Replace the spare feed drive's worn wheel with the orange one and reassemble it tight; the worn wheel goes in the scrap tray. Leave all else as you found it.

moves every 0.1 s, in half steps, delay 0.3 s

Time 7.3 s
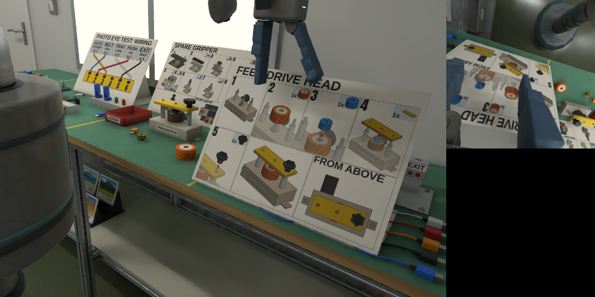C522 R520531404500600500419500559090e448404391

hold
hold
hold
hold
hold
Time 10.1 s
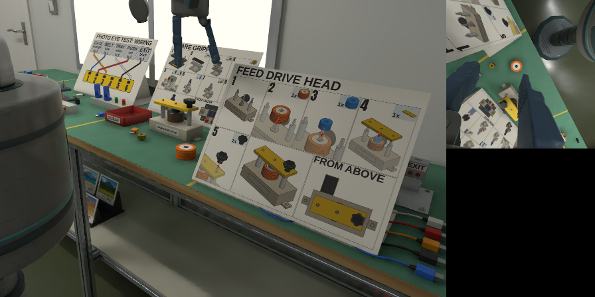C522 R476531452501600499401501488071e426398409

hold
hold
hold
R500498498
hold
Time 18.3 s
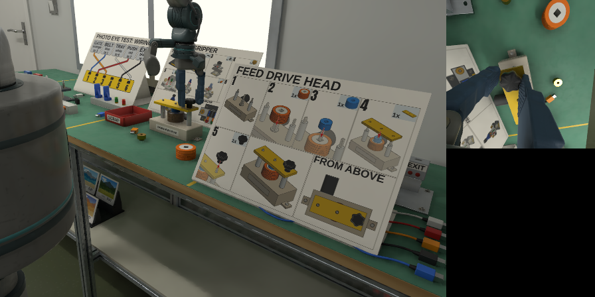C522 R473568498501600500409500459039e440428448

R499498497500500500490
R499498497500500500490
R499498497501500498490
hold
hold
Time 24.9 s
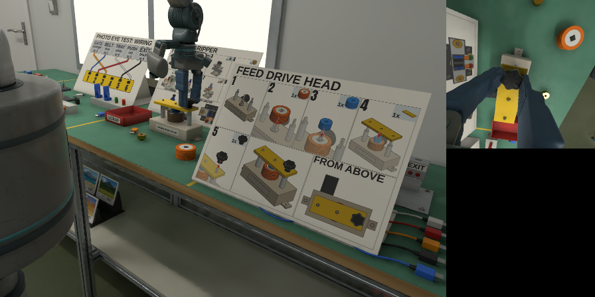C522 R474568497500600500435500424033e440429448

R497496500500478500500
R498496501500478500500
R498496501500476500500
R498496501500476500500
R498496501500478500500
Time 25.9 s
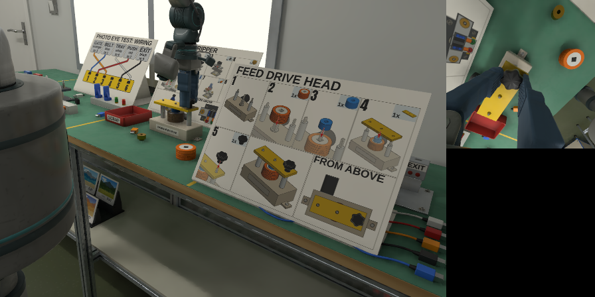C522 R475568496500600500466500406033e441428447

R498496500500476500500
R496496503500476500500
R498496502500478500500
R498496502500478500500
R498496502500476498500
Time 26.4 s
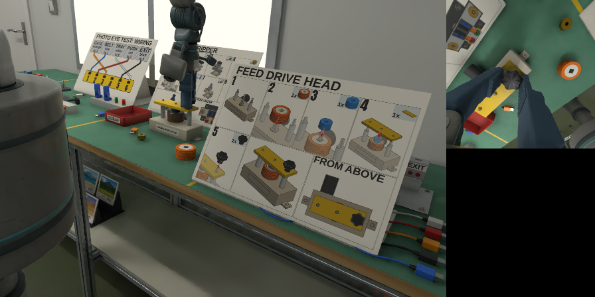C522 R475568496500600500486500401033e441428447

R498496504500476498500
R500496504498478500500
R500496504498478500500
R500496504500478500500
R499496506500476500500
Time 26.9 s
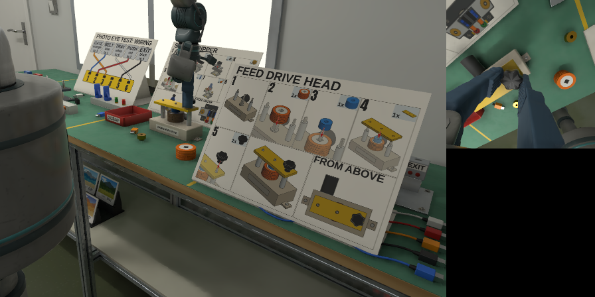C522 R476568495500600500507500400033e442428447

R499496506498482500500
hold
hold
R498498499500500500519
hold
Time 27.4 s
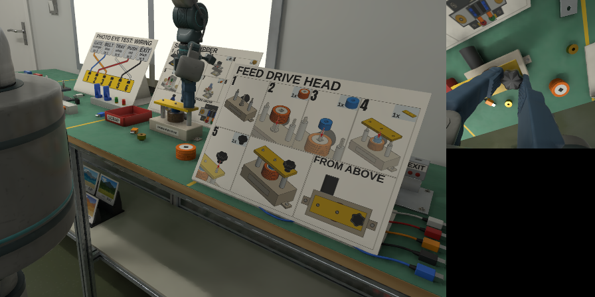C522 R477568495500600500525500403033e442429447

hold
hold
hold
hold
R496496501
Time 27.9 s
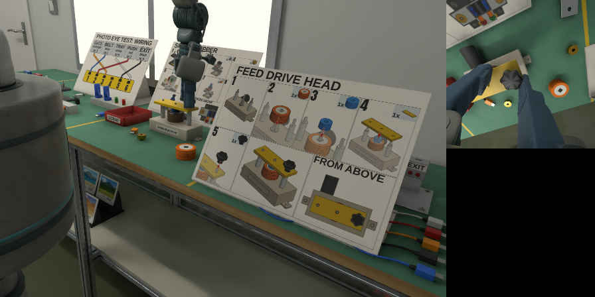C522 R477568495500600500526500403052e442429446

hold
hold
hold
R493496504500526500500
R487496509500574500500
R487496514502608500500
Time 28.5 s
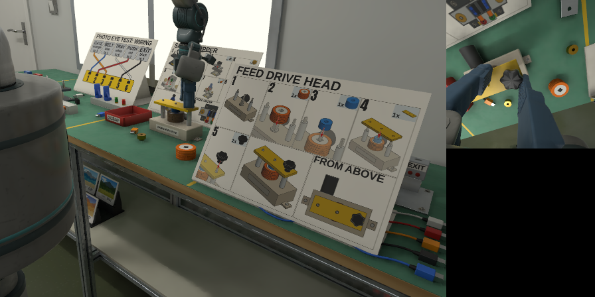C522 R477568495500600500526500403052e442429446

R492496518502620500500
R498496519502622500500
R503498497500454500500
hold
R506498494
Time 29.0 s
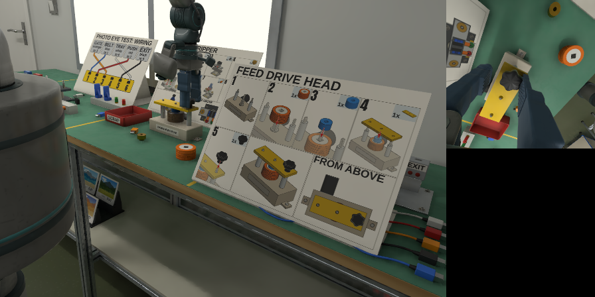C522 R474568496500600499448499414052e441429447

hold
hold
R498496500502484500500
R498496500502468500500
R498496500500460500500
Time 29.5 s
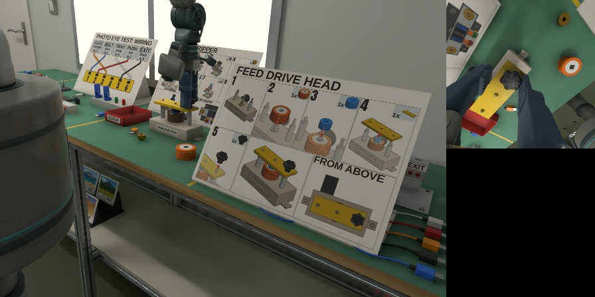C522 R475568496500600499478499403052e441429447

R498496502500460498500
R500496504500460498500
R500496506500464500500
R499496508502476500500
hold
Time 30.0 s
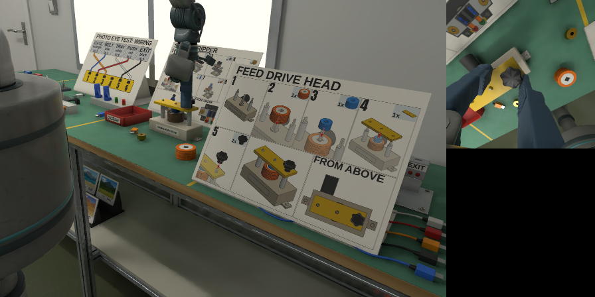C522 R475568495500600499507499400052e441429447

hold
R500496508500500498500
hold
hold
R498496508502498498460
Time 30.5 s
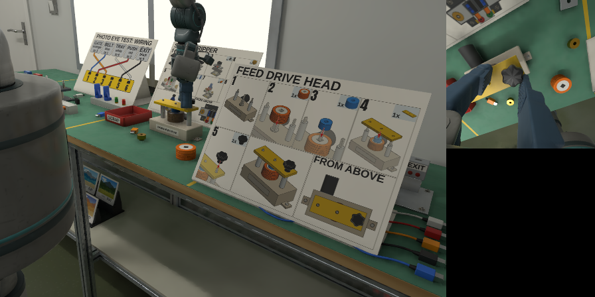C522 R475568495500600499521499402052e441429447

R498496508502498498460
R499496504502500500460
R500496502502500500460
R498496500500500498490
R498496500500500498490
R498496500500500500490
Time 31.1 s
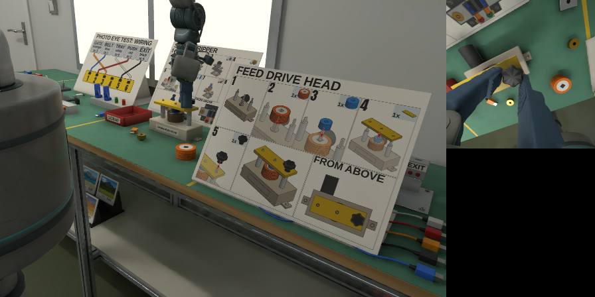C522 R475568495500600499521499402034e441429447

hold
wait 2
R500496500500476500500
R504496503500440500500
R503496503500446500500
R498496506500476500500
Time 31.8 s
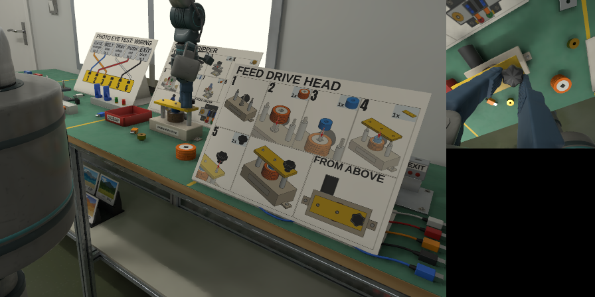C522 R475568495500600499522499403033e441428447

hold
hold
R497498501500500500519
hold
hold
hold
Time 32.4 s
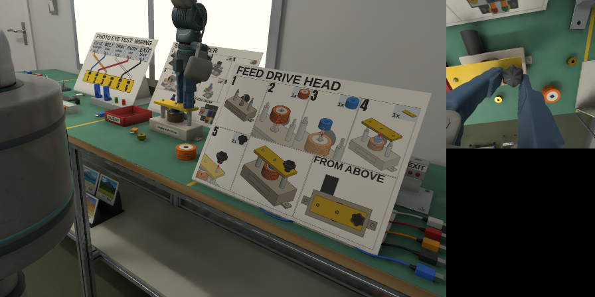C522 R477568494500600499548499413033e442429447

hold
hold
R495496502
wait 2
R495496502500508500500
R491496509500548500500
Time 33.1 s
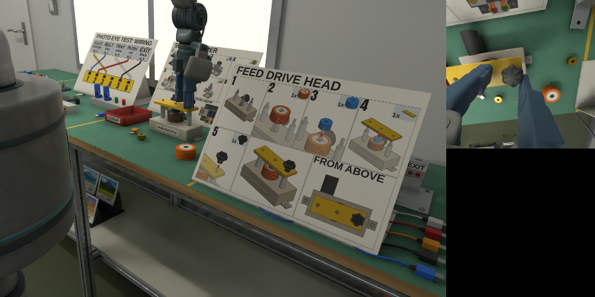C522 R477568494500600499548499412052e442429447

R498498499500496500500
hold
hold
hold
hold
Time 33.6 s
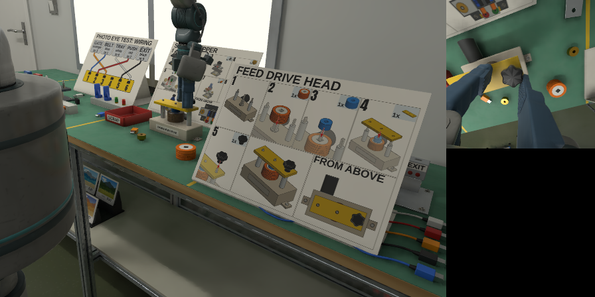C522 R476568494500600498541499409052e442429447

R498498499500484500500
R498496499500468500500
R497496501501462498500
R496498502501462498500
R495498503498462499500
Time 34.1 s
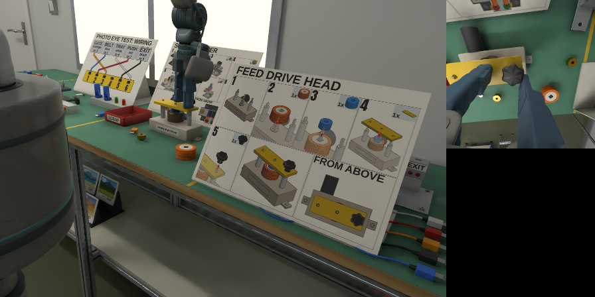C522 R476568494500600499555499416052e442429447

R495498506499474499500
hold
R491498508502496499500
hold
hold
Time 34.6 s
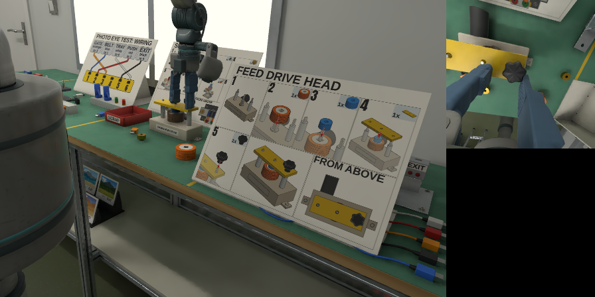C522 R477568493501600498576498435052e442428447

R491498508500498500460
R494498505500498500460
R497498503500500500460
R498496501
R497496500502500499464
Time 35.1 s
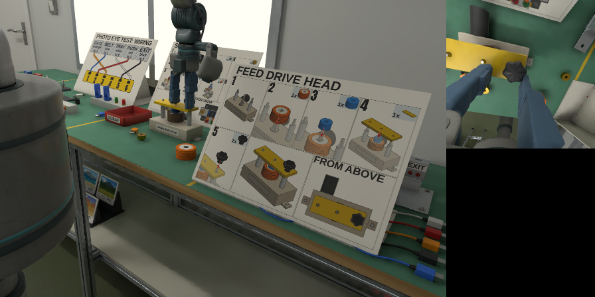C522 R477568493502600498576498435052e442428447

hold
R500496500
R503496500
hold
R502496499
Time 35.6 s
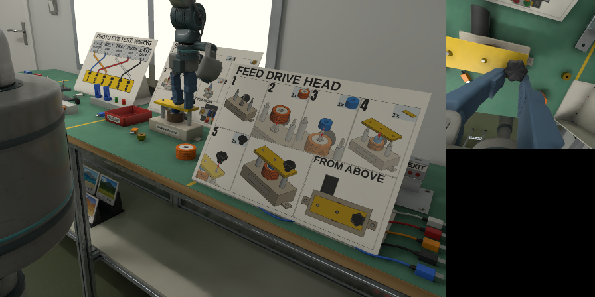C522 R476568493501600499576498435028e442428446

hold
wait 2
R503496500499500498500
R502496499499498498500
hold
R502496499
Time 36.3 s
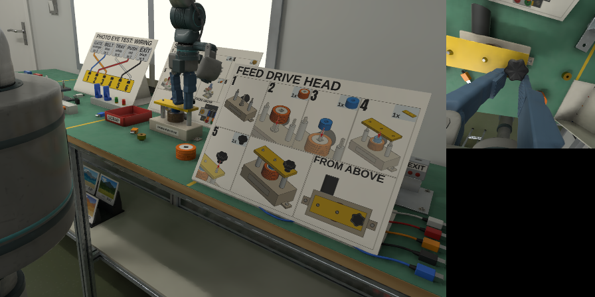C522 R476568493501600499576498435027e442428446

hold
hold
R499498498500500500527
hold
hold
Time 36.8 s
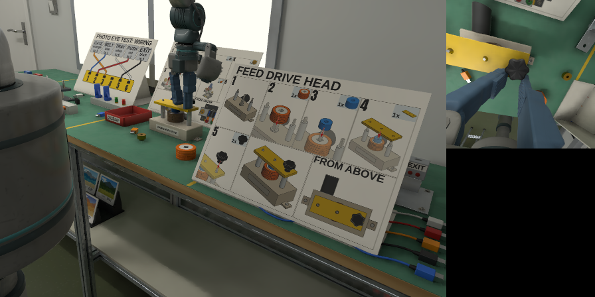C522 R476568492501600498577498436025e442428446

hold
hold
hold
R498498501502502499500
hold
R496500501502500499500
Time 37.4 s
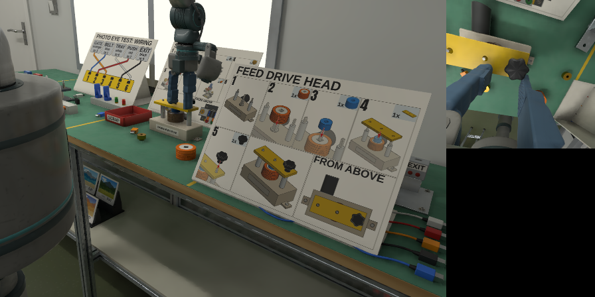C522 R476568492501600498577498436052e442428446

R496500501502500499500
hold
hold
hold
hold
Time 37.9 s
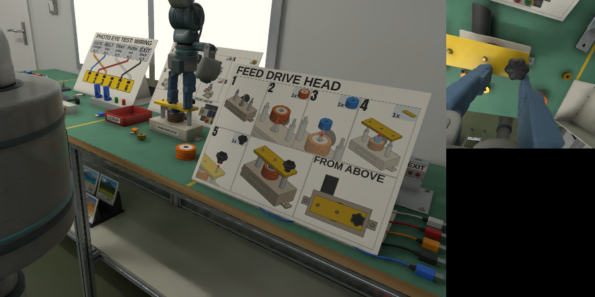C522 R476568492502600499576498436052e441428446

R499498498
hold
hold
R497498500
hold
R496498501497494497500
R496498501499490496500
R496498501500494497500
R496498501
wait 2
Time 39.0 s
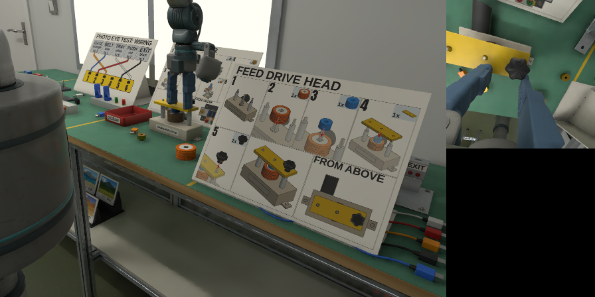C522 R476568492504600499579496439052e441427446

R496498501500500500460
R497498500500500500460
R497498500500498500460
R497498500500498500460
R497498500500500500476
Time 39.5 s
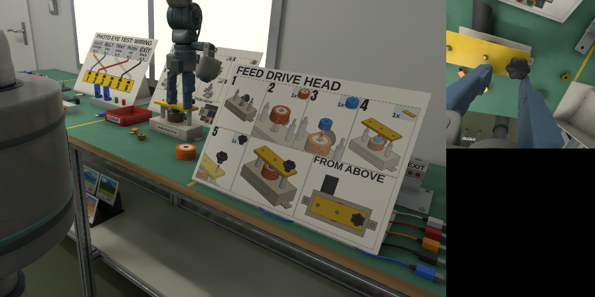C522 R476568492504600498579496439051e440427446

hold
R509494505
R501494504
R497496502502500499500
hold
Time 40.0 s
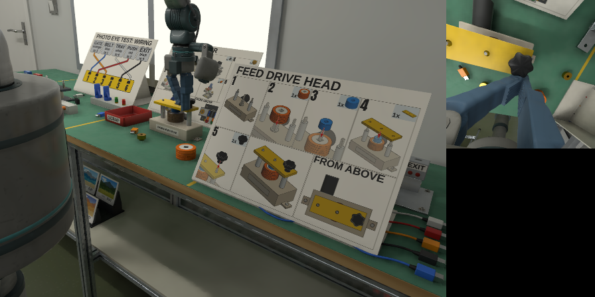C522 R474569491503600497579496439000e440428447

R497496500
hold
hold
R499498498500500500540
R499498498500500500540
